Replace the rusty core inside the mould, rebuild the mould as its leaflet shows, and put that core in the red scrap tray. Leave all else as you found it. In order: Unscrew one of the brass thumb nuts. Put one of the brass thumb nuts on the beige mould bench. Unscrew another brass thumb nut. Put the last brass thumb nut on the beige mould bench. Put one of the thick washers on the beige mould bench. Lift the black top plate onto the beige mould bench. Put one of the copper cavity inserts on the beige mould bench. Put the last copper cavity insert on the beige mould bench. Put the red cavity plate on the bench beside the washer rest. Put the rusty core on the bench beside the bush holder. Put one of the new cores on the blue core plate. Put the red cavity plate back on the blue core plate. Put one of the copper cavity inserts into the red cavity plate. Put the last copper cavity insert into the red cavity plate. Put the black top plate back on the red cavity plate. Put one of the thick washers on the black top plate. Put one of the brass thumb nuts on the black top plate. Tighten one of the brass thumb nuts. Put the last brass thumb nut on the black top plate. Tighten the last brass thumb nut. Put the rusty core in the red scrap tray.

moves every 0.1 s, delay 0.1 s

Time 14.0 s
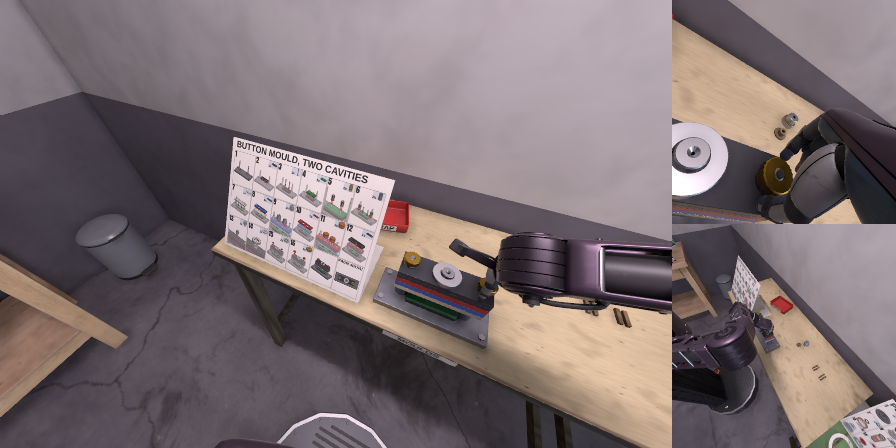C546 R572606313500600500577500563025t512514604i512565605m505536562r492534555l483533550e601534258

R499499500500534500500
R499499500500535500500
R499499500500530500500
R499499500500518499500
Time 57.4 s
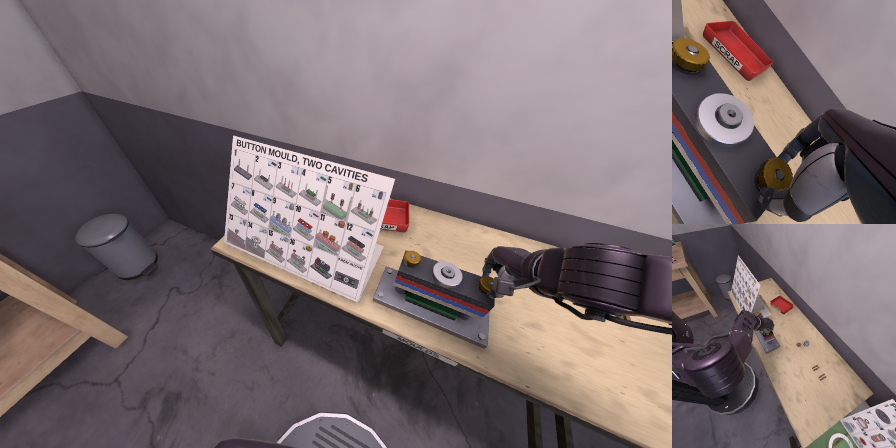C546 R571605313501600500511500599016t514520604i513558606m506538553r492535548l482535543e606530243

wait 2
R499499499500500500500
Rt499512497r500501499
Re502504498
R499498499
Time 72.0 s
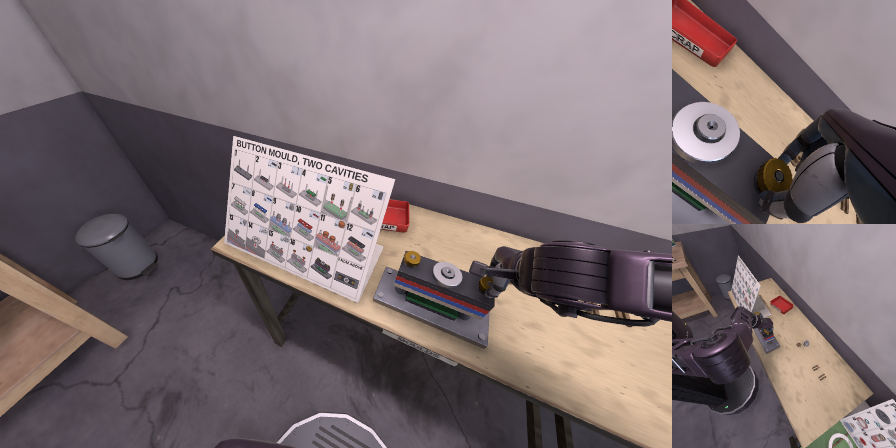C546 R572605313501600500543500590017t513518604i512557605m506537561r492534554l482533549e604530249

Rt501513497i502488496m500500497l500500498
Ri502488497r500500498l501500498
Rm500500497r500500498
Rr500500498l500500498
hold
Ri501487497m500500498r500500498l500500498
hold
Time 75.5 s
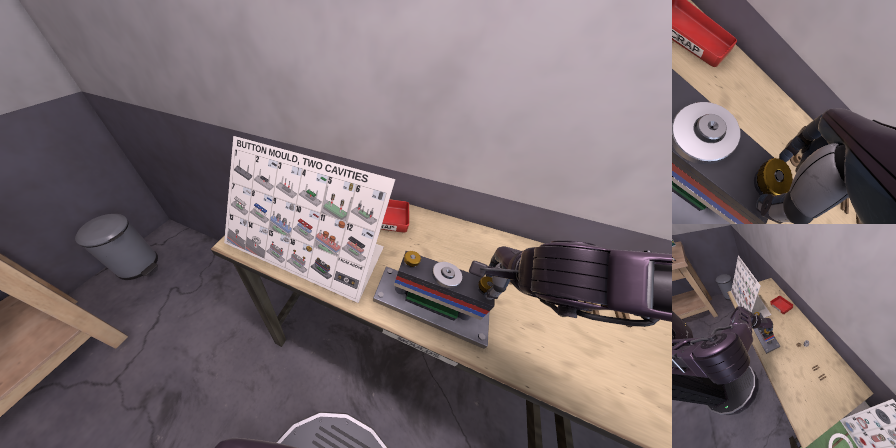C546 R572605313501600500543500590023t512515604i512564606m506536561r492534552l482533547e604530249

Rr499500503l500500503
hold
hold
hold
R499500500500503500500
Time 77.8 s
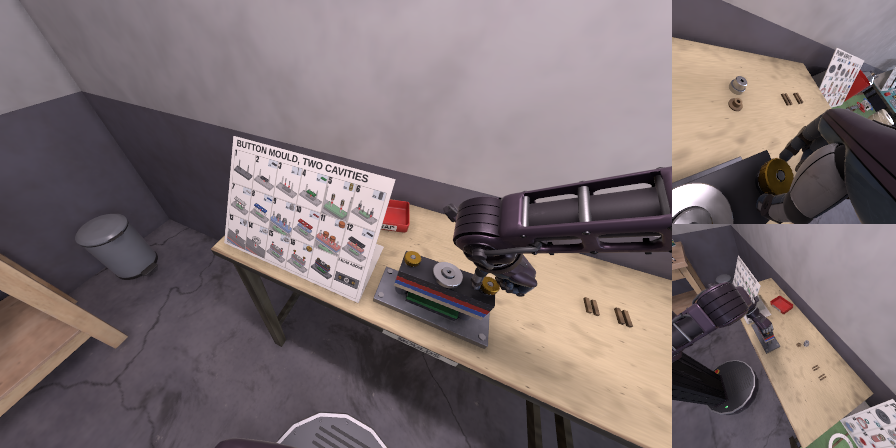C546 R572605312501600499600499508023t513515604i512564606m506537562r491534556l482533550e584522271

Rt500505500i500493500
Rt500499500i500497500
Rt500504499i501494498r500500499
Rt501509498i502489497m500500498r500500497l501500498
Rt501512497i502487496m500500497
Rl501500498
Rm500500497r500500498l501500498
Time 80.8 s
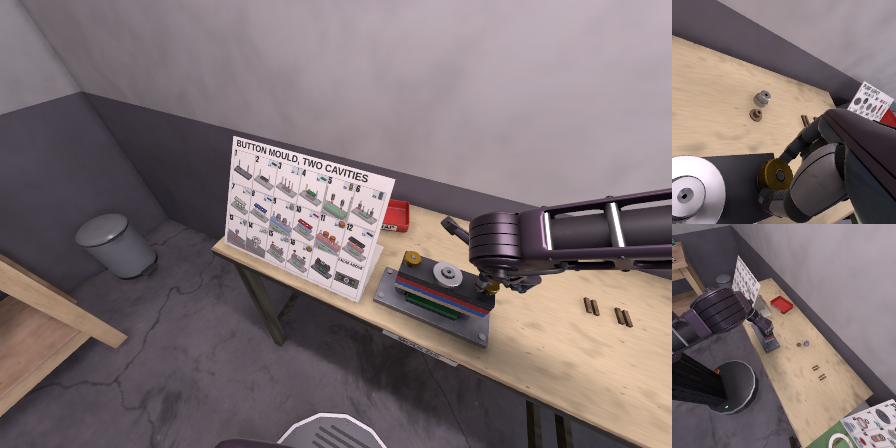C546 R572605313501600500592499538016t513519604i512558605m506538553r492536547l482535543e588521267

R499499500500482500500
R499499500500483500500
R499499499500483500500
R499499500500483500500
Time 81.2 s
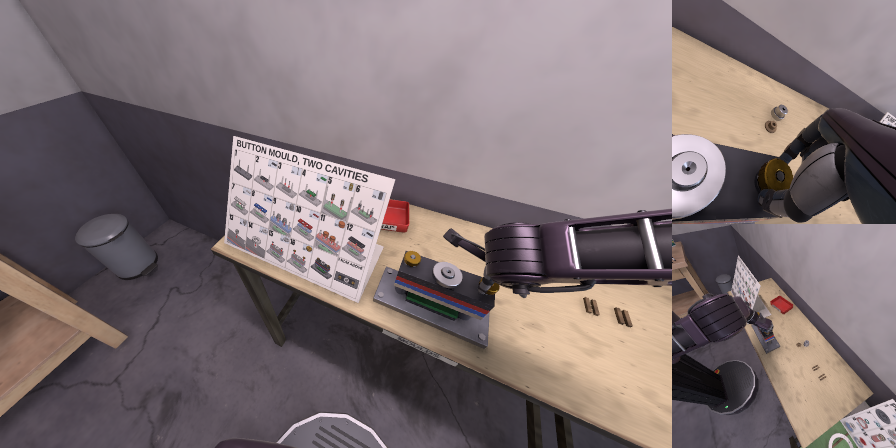C546 R572605313501600500581499559017t513519604i512558605m506538553r492536547l482535543e592521263

R499499500500482500500
R499499499500482500500
R499499499500483500500
R499499500500483500500
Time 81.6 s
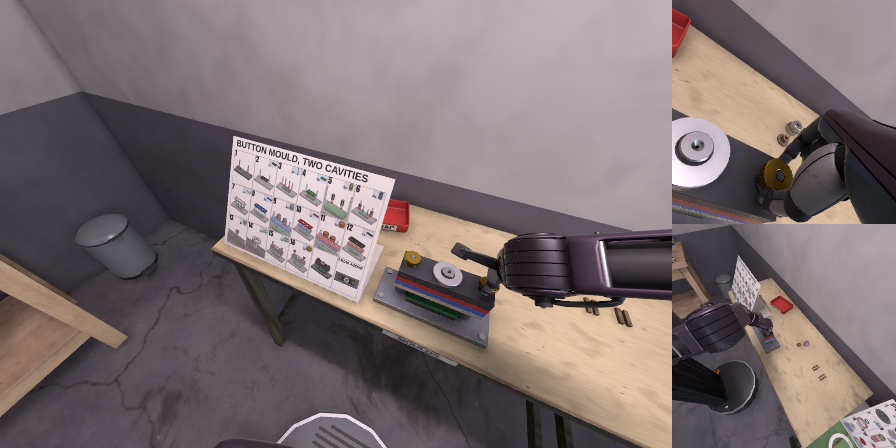C546 R572605313501600500565499576017t513519604i512558605m506538553r492536547l482535543e595521258

R499499500499482500500
R499499500500484500500
R499499500500490500500
hold
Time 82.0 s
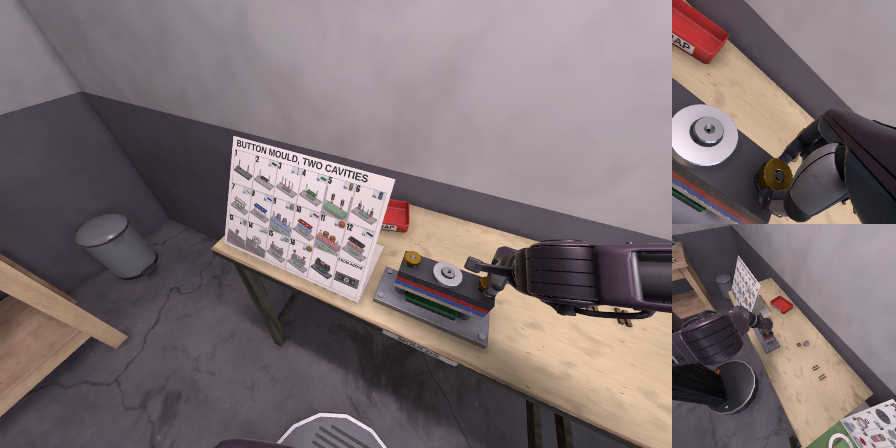C546 R572605313501600499546500589017t514519604i512557605m506538553r492536547l482535543e599522253

hold
Rt499512497
Rt499506499i501495499
Rt500499500i500501500
Rt500498500i500502500
Rt500497500i500503500
hold
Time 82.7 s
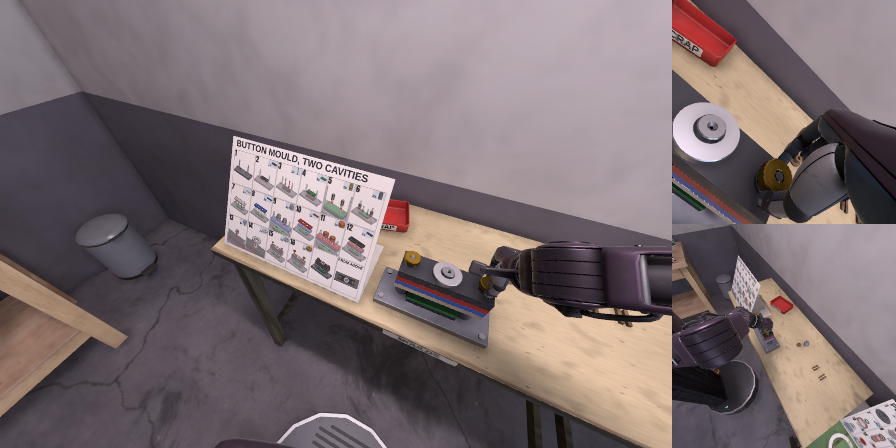C546 R572605314501600500543500590020t514516605i512559605m506538553r492536547l482535543e599522252

Rt500498500i500502500
Rt500499500i500502500m500499504r500498502l500500501
Rt499500500m500498506r500498505l501498505
Rm499499506r500499505l500499503
Ri500501500m499500505l501498503
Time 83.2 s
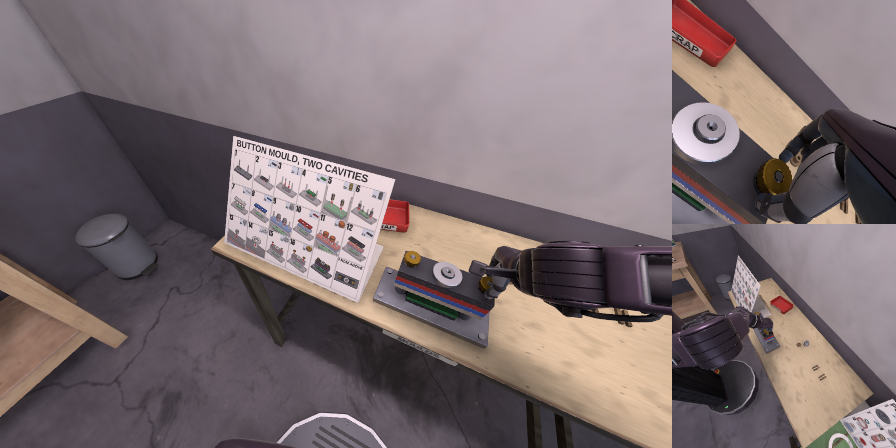C546 R572605314501600500543500590022t513515605i512563605m506536558r492534551l482534546e599522252

Rr500500502l501499502
Rm500500502r500500502l501499502
hold
Rr500500502l500500501
Rl500500501
hold
Rl500500501
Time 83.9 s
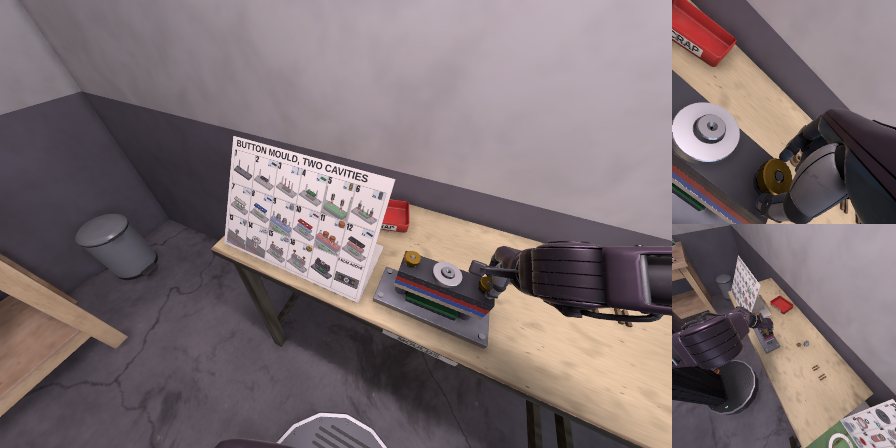C546 R572605314501600500543500590023t513515605i512564605m505536562r492534555l482532550e599522252

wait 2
R498500500500503500500
R498500500500514500500
R499500500500526500500
R499500500500533499500
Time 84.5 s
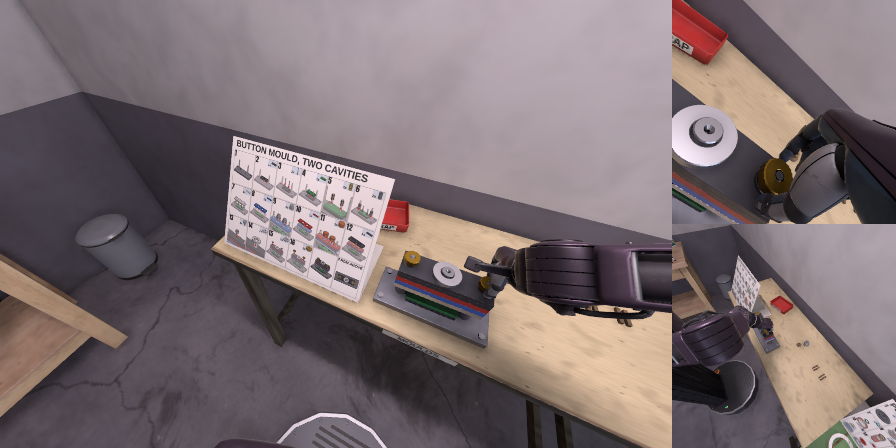C546 R572605314501600500553500585023t513515605i512564605m505536562r492534555l482532550e598522253

R498500500500535499500
R498500500501535499500
R498499500501535499500
R499499499500535499500
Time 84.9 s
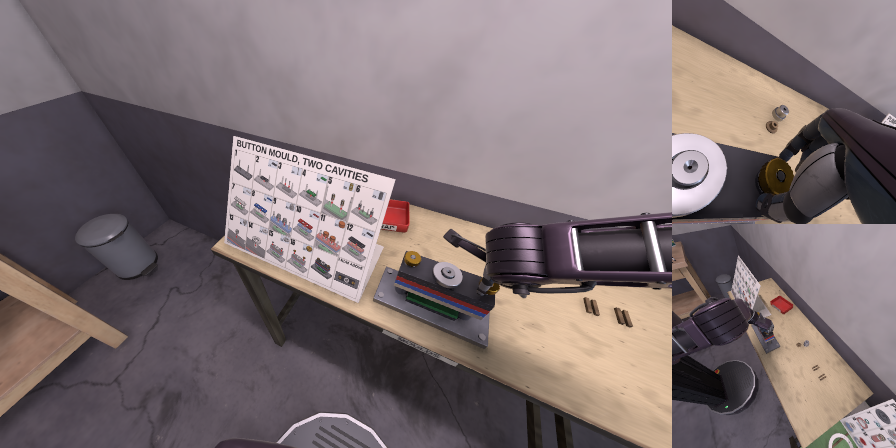C546 R572605313501600500585499553023t513515605i512564605m505536562r492534555l482532550e593522263

R499500499500535500500
R499500500500531500500
R499500500500520499500
R498499500500509499500
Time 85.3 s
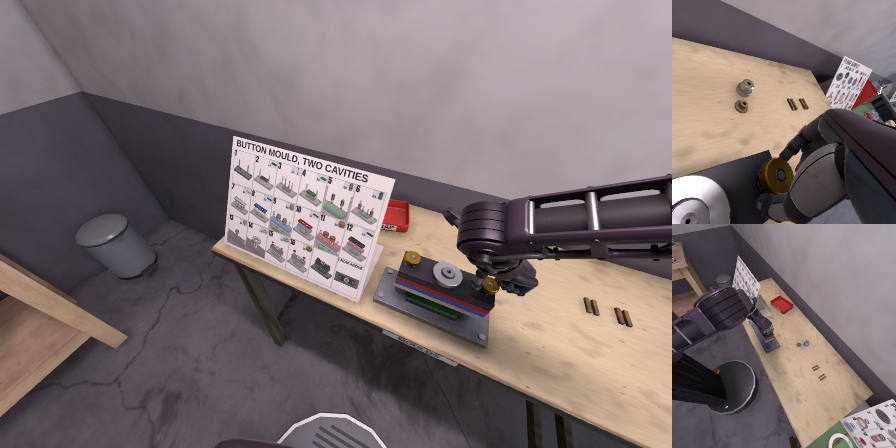C546 R572605312501600499599499512023t513515605i512564605m505536562r492534555l482532550e586522270

hold
R499499500
R500499500
hold
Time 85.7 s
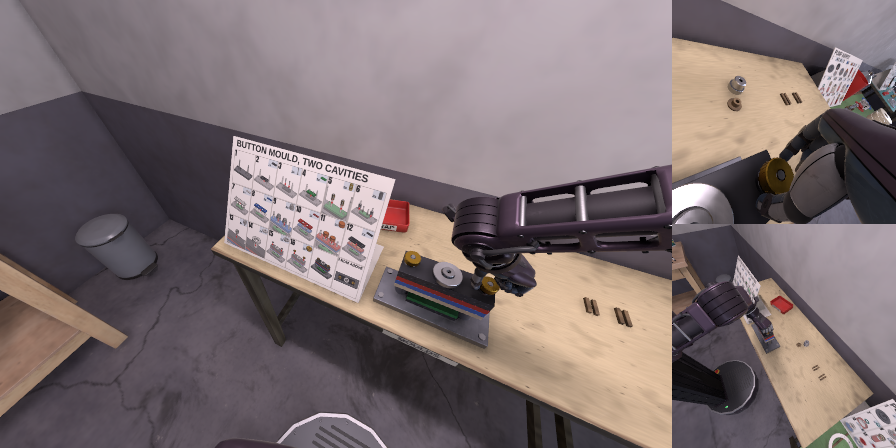C546 R572605312502600499600498508023t513515605i512564605m505536562r492534555l482532550e583521272

hold
Rt500501500
Rt500505500i500496500
hold
Rt500505500i500496500
Rt499500500i500496500
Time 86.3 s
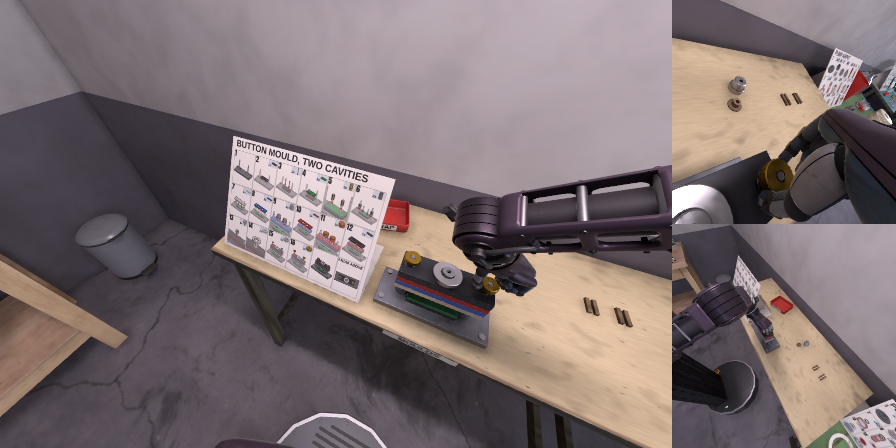C546 R572605312502600499600498508018t513518605i513560605m505536562r492534555l482532550e584521272

Rt500499500i500496500
Rt500504499i500497500
Rt500510498i501493498m500500499r500500498l500501499
Rt501514497i502489497m500500497l500500498
Rr500500497l501500498
Rt501513497m500500497l501500498
Rm500500497r500500498l501500498
Rr500500498l500500498
Rm500500497r500500498l500500498
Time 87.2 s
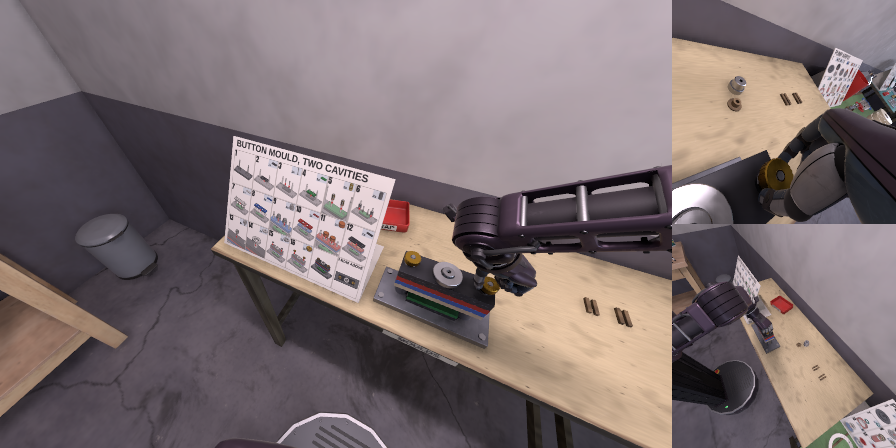C546 R572605312502600499600498508016t513519604i513558605m505536558r492534552l483533547e584521272

hold
Rm500500498r500500498l500501498
hold
Rm500501498r500501498
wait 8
R499499500500497500500
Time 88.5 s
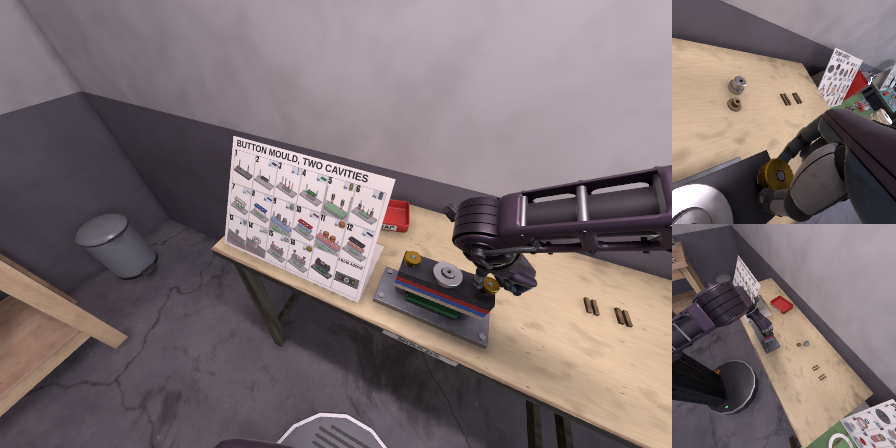C546 R572605312502600499600498508016t513519604i513558605m505537553r492534548l482534544e584521272

R499499500500485500500
R499499500500474500500
R499499500500467500500
R499500499499465500500
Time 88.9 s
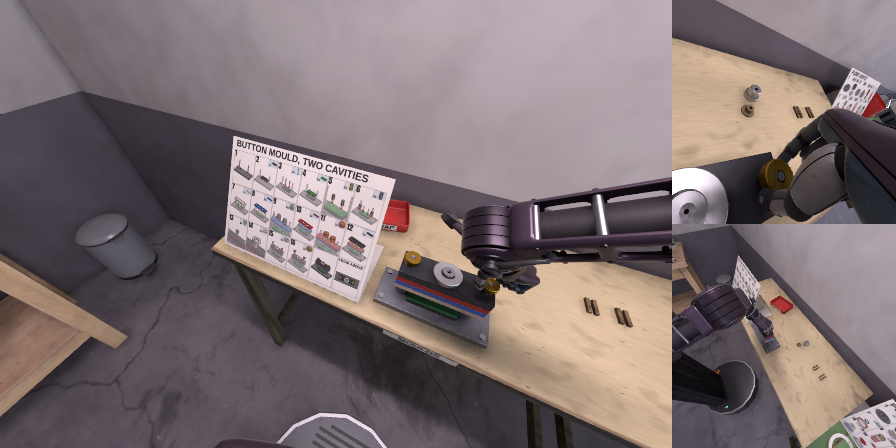C546 R572605313502600500596499530016t514519604i513558605m505537553r492534548l482534544e586521269

R499500499499465500500t500512498i501491498r499501499l500501499
R499499500499465500500t499513497i501489497
R499499500500465501500
R499500500500465501500i501489498r500501499l500501500
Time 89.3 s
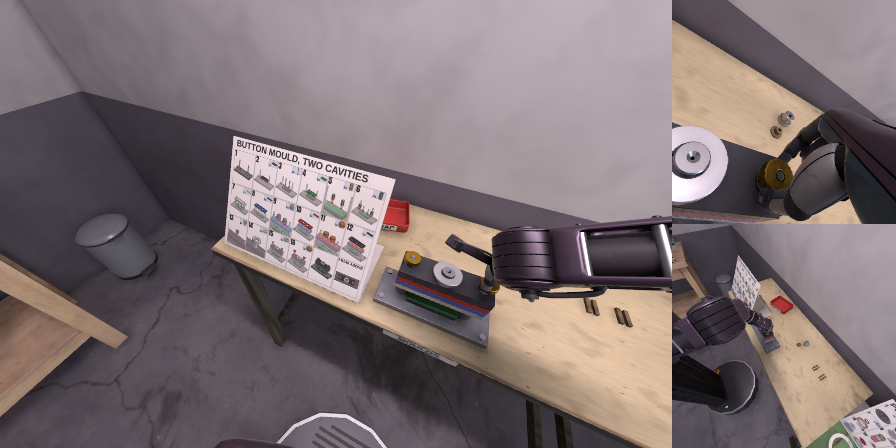C546 R572605313502600499572499569016t514519605i513558605m505537553r491535547l482535543e593521261

R499500499500465500500
R499499499500464500500
R499500500499464500500
R499500500499468501500
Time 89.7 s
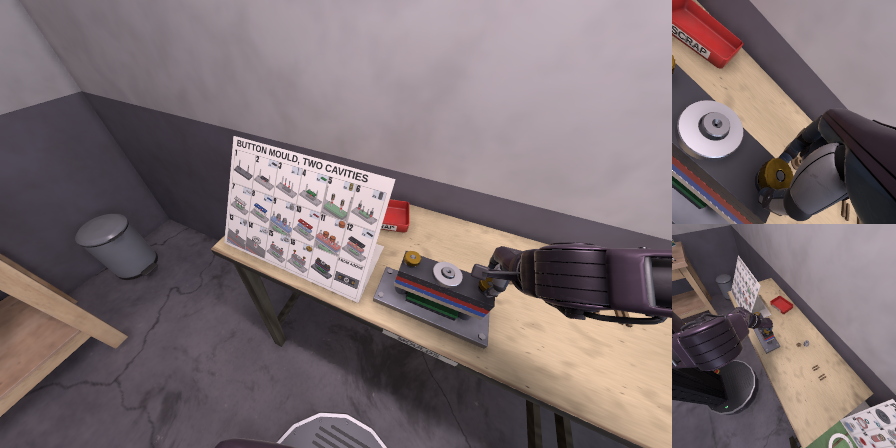C546 R571605313502600500533500594016t514520604i512559605m505537553r491536547l482535543e600522251

R499500500500479501500
hold
hold
hold
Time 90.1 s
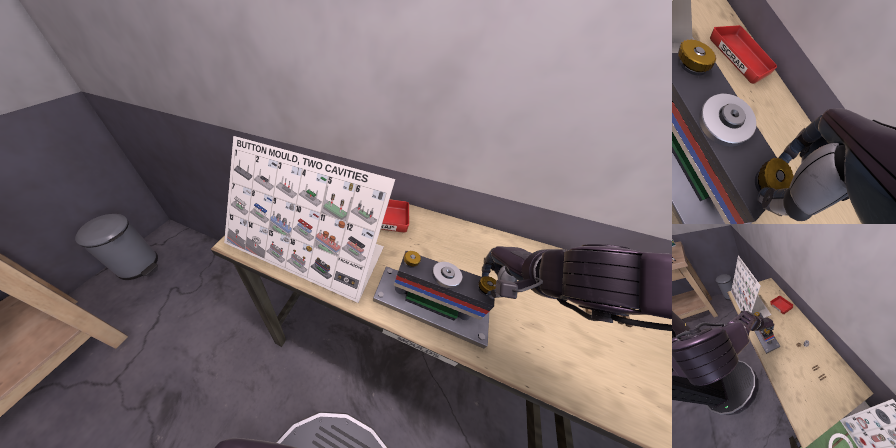C546 R571605314501600500509500600016t514520604i512559605m505537553r491536547l482535543e602523246

R499500500500500500500
R499499500
Re502503498
hold
R499499500t498512497e503505498
R499498500
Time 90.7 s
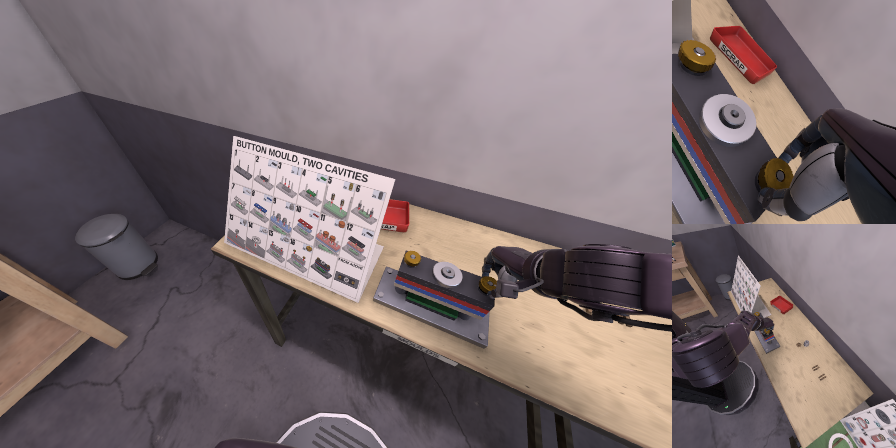C546 R571605314501600500509500600016t514520604i512559605m505537553r491536547l482535543e603523245

Re503504497
R499500500e500500500
hold
hold
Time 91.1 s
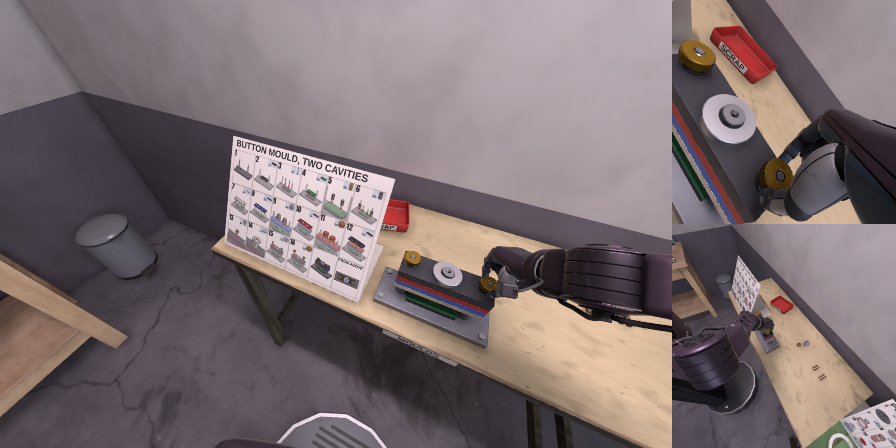C546 R571605314501600500509500600016t513520604i512559605m505537553r491536547l482535543e603525245

hold
hold
hold
hold
hold
hold
Rt501513497i502489497
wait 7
Rt500506499i501495499
Rt501500500i500499500
Rt500498500i500502500
Rt500496500i500504500
hold
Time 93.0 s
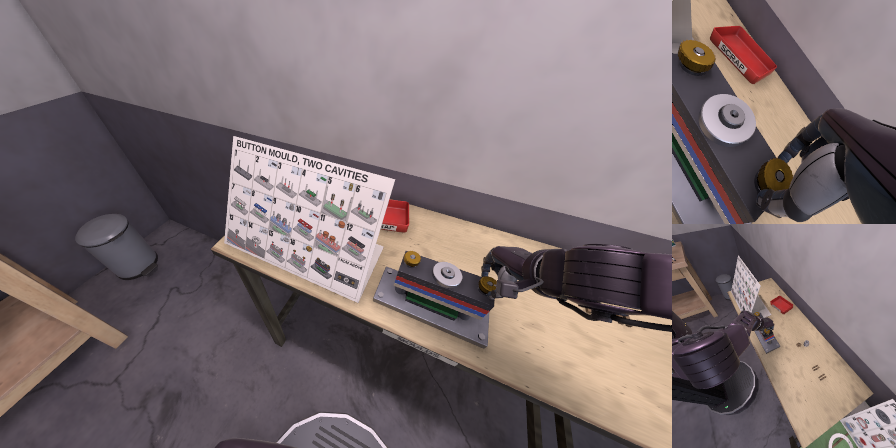C546 R571605314501600500509500600019t514517605i513560605m505537553r491536547l482535543e603524245

Ri500502500r500500501
Rt499499500m500499504l500500502
Rm500500505r500498505l500498504
Rm500500505r500499503l501498505
Rm500500505r500499505l500499503
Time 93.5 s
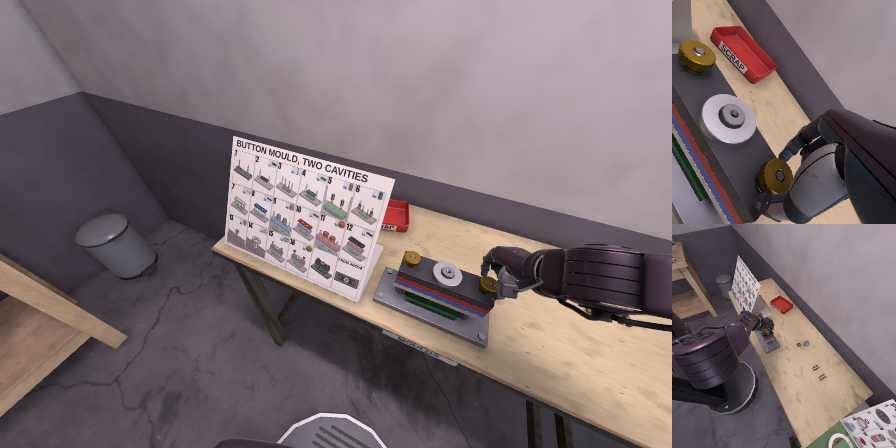C546 R571605314501600500509500600022t513515605i513563605m505537556r492535549l482535545e603524245

Rm500500504r500499504l500500502
Ri500501500m500500503r500499504
Rm500500502r500500502l500500501
Rl500500501
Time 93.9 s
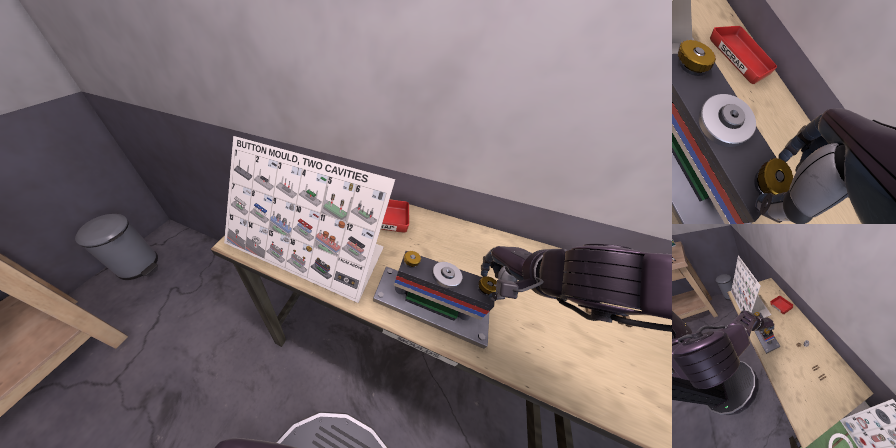C546 R571605314501600500509500600023t513515605i513563605m505537562r492533555l482534548e603524245

hold
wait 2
R499500500500507500500
R499500500500519500500
R499500500500529500500
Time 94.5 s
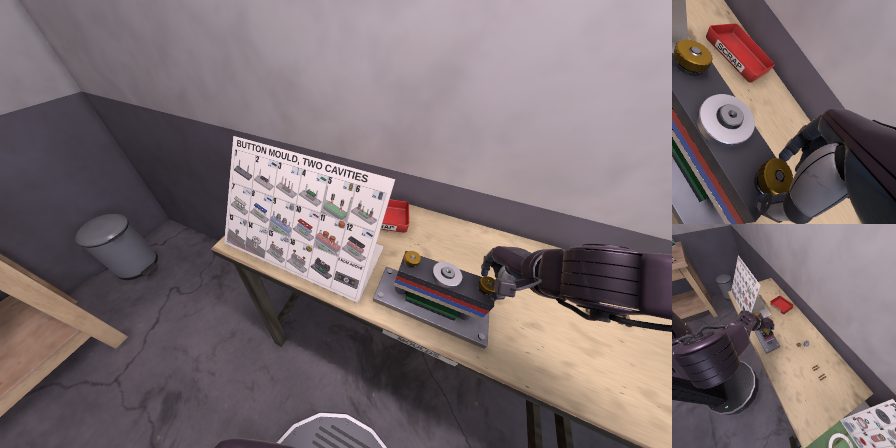C546 R571605314501600500515500599023t513515605i513564605m505537562r492534555l482534549e603524245

R499499500501533499500
R498499499501534499500
R498499499501535499500
R499500500500535499500
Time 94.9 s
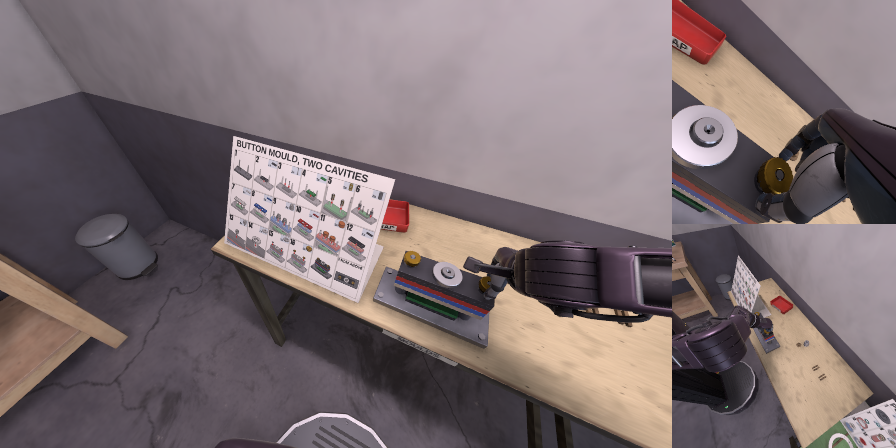C546 R571605313501600500555499584023t513515605i513564605m505537562r492534555l482534549e601525252

R499500500500535499500
R499500500500535500500
R498500500501529500500
R499500500500517499500
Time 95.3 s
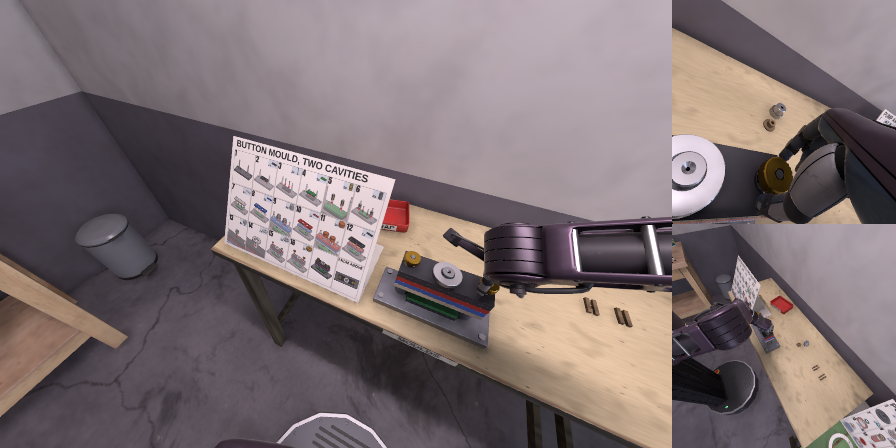C546 R572605313501600500586499550023t513515605i513564605m505537562r492534555l482534549e595525262

R499499500500506499500
hold
hold
hold
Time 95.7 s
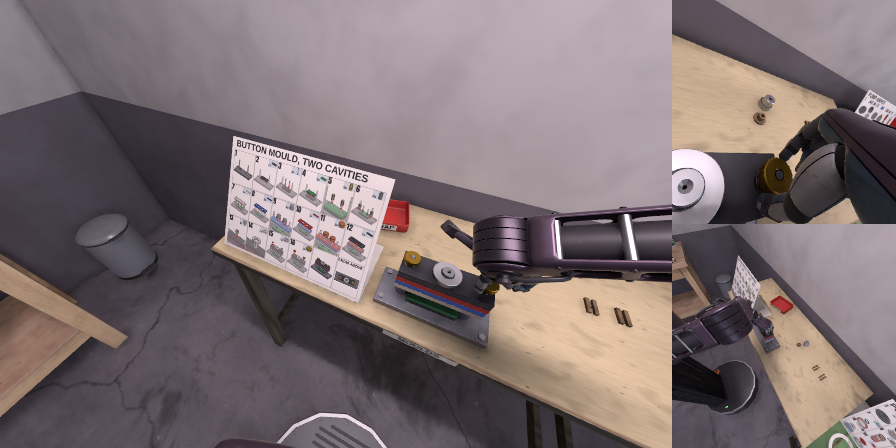C546 R572605313502600500591498542023t513515605i513564605m505537562r492534555l482534549e592526265

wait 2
R499500499t500506500i500495500l501499501
hold
Ri500495500
Rt499500500
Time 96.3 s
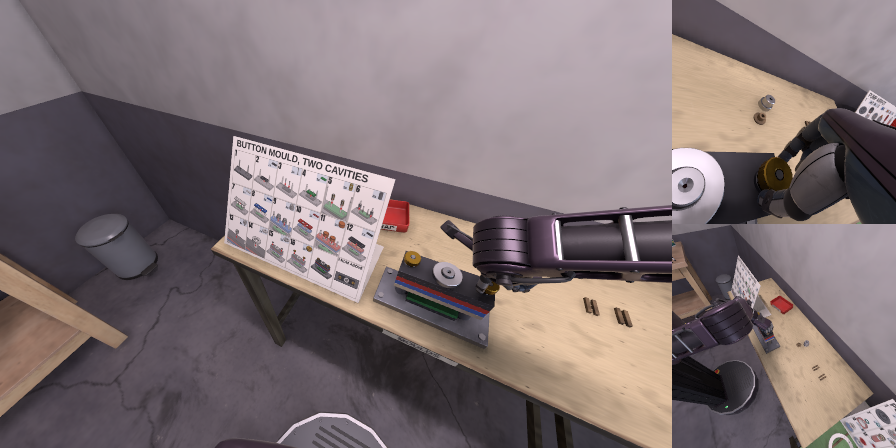C546 R572605312502600500591498542017t513519605i513560606m505537562r492534555l482533550e592526265

Rt500505499i500496499
Rt500509498i501491498m500500498r500500498l500500498
Rt500513497i501488497m500500497
Rr500500497l501500498
Rt500513497i501488497m500500497l501500498
Rr500500498
Rm500500497r500500498l500500498
hold
Rm500500497r500500498l500500498
hold
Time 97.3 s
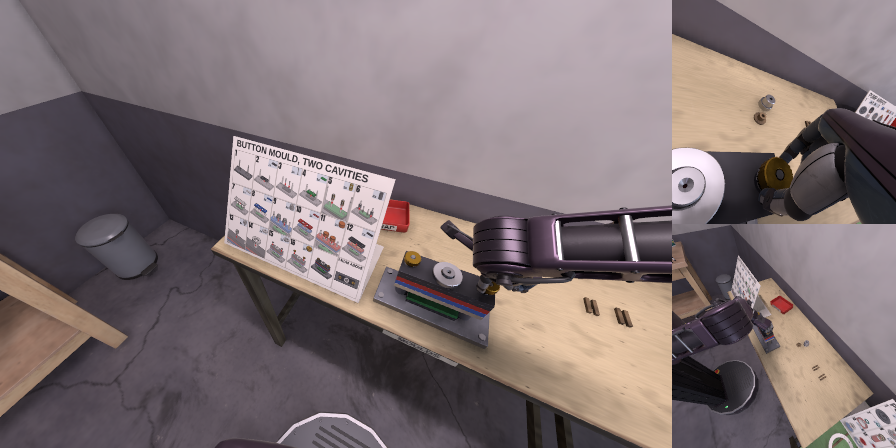C546 R572605312502600500591498542016t513520605i512559605m505537556r492534551l482533546e593526265

Rm500500498r500500498l500501498
hold
hold
Rm500501499r500501499l500501499
hold
hold
hold
Rr499501499
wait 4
R499499500500494500500
R499499500500482500500
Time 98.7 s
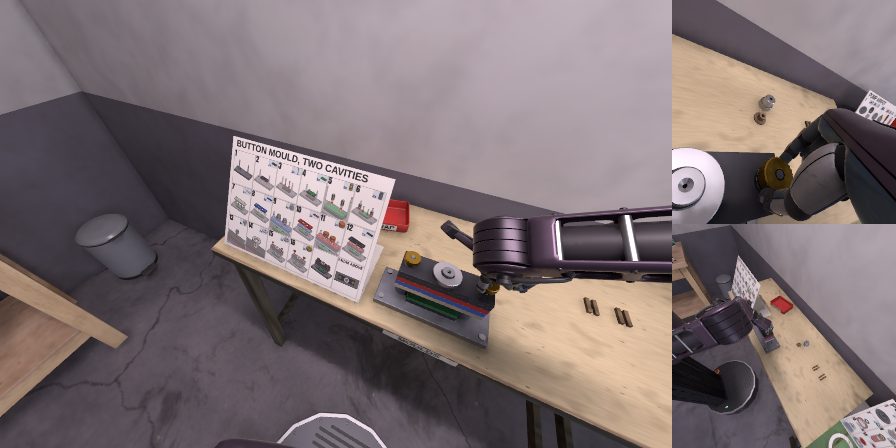C546 R572605312502600500591498542016t513520605i512559605m505538553r491535547l482535543e593526265

R499499500500471500500
R499499499499466500500
R499499500499465500500
R499500500500465500500
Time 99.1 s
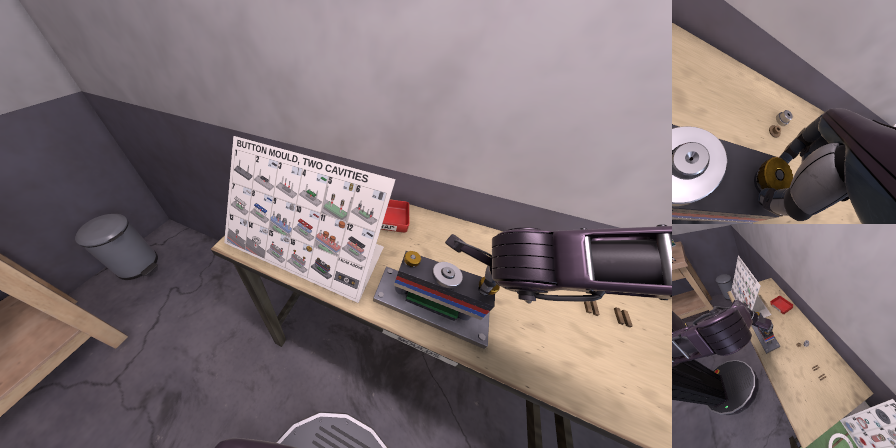C546 R572605313502600500574499568016t513520605i512559605m505538553r491535547l482535543e597526259

R499499500500465501500
R499499499500465501500
R499499500499464500500
R499499500500470500500
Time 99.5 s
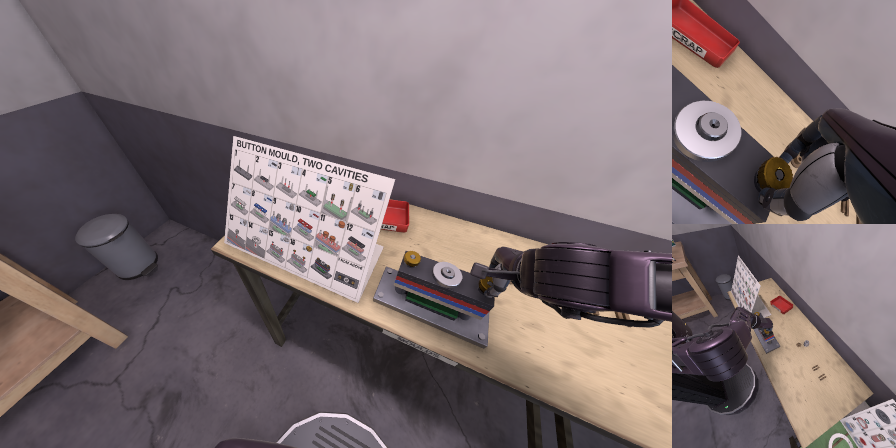C546 R571605313501600500536500593016t513520605i512559605m505538553r491535547l482535543e604528248

R499499500500483500500
hold
R498500500500499500500
hold
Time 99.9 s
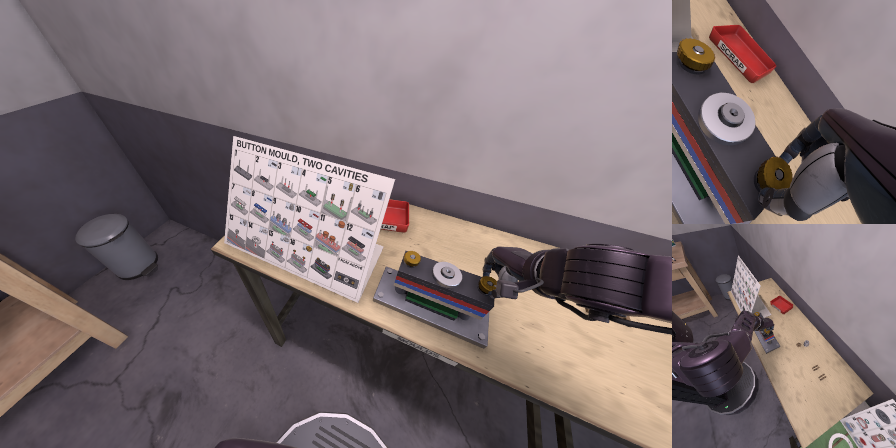C546 R571605313501600500509500600016t513520605i512559605m505538553r491535547l482535543e606528243

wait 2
R499499500
hold
R499498500e503504497
hold
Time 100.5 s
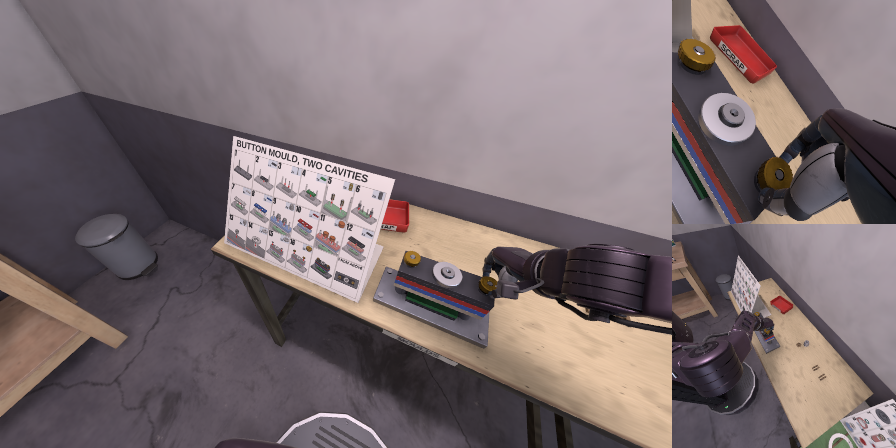C546 R571605313501600500509500600016t513520605i512559605m505538553r491535547l482535543e606528243

R499500500
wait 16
Rt500509498i501492498r500501500
Rt500503500i500498500r500501500
Rt500499500i500501500r500499500
Rt500497500i500503500r500499500
Rt500496500i500503500
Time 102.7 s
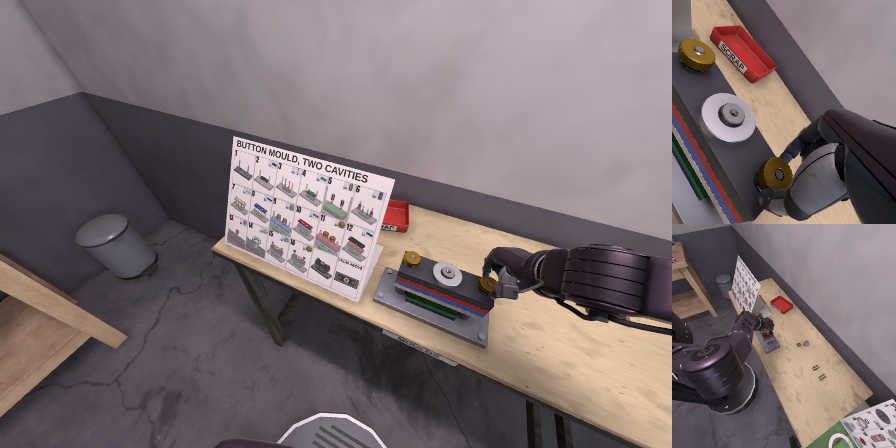C546 R571605314501600500509500600018t513519605i512560605m505538553r491535547l482535543e606530243

hold
Rm500499503r500500502l500500501
Rm500499506r500499503l500499503
Rm500499506r500499506l501498504
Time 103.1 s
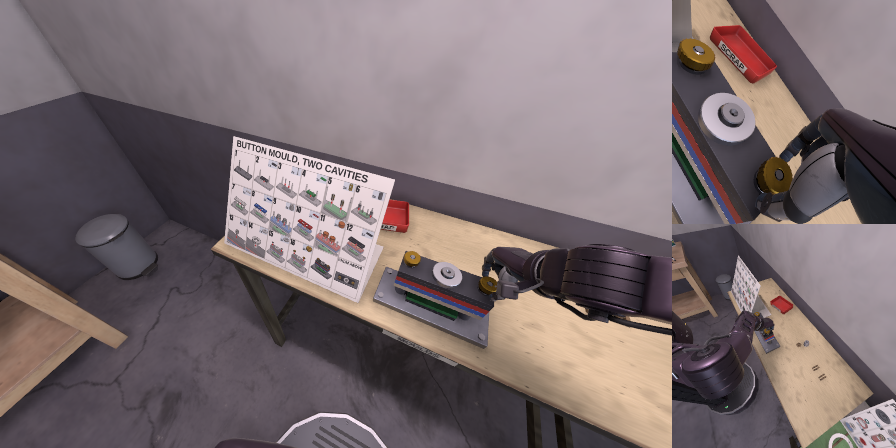C546 R571605314501600500509500600022t513515605i512563605m505537555r491535548l482535543e606530243

Rt499500500m500500505l501499504
Rm500500504l500500503
Ri501501500m500500502r500500502l500500502
Rm500500501r500500502
Rm500500501l500500501
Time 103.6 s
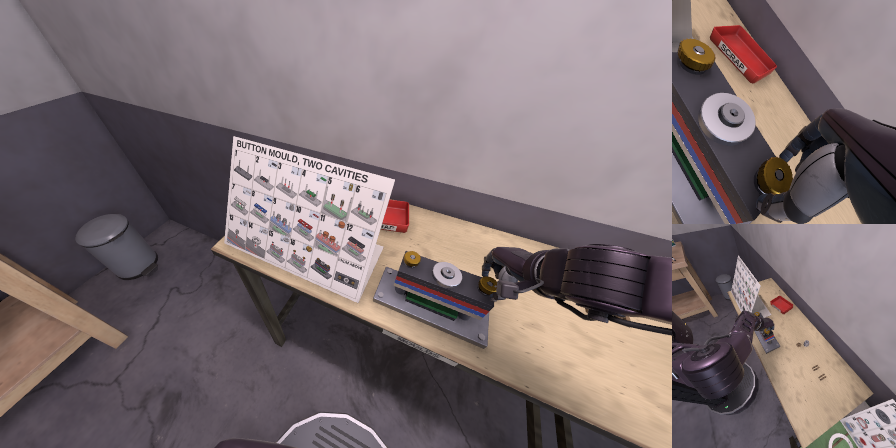C546 R571605314501600500509500600023t513515605i513563605m505536562r491534554l482533549e606530243

Rl500500501
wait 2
R499500500500503500500
R499500500500514500500
R498500500500526500500
R498500500500534499500
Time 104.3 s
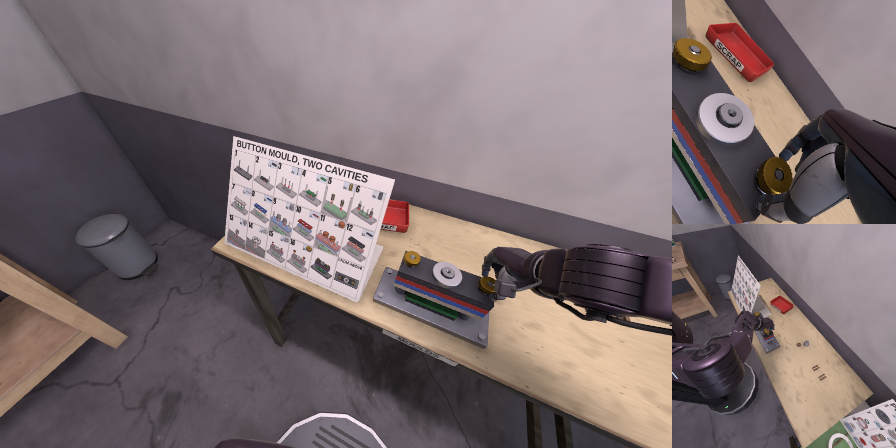C546 R571605314501600500515500599023t512515605i513564605m505536562r491534555l482533550e606530244

R498499500501535499500
R499499500501535499500
R499499500501535499500
R499500500500535500500
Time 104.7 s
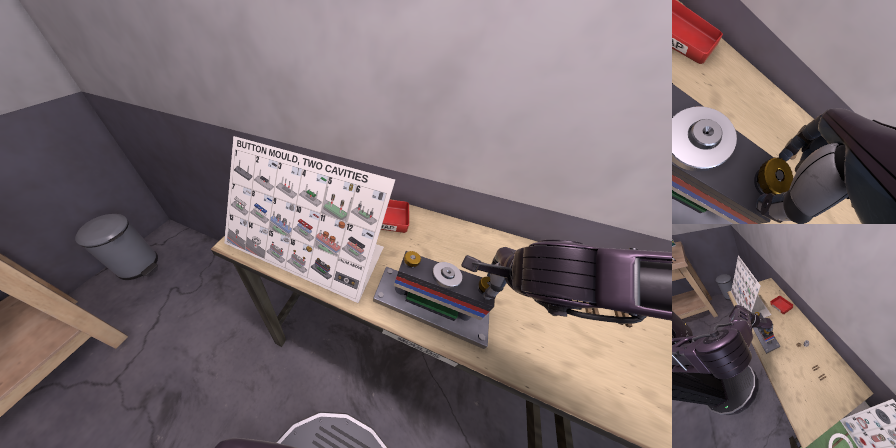C546 R572605313501600500557499582023t512515605i513564605m505536562r491534555l482533550e603530253

R498500499500534500500
R498500500500532499500
R498499500500522499500
hold
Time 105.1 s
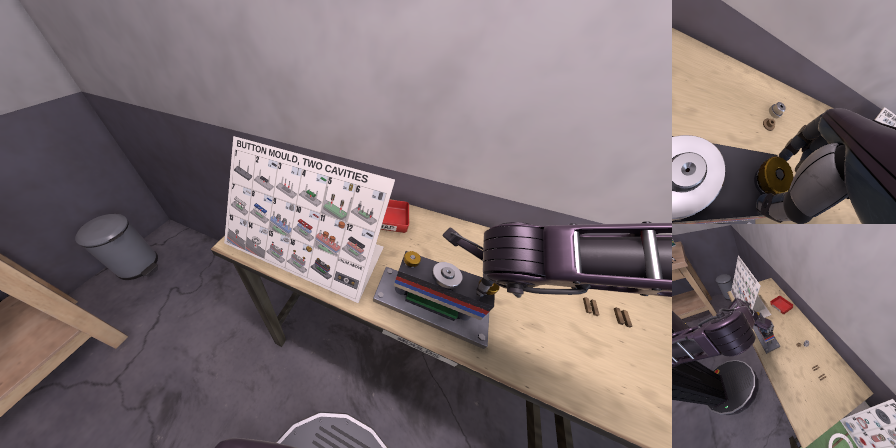C546 R572605313501600500587499549023t512515605i513564605m505536562r491534555l482533550e595528263

hold
hold
hold
hold
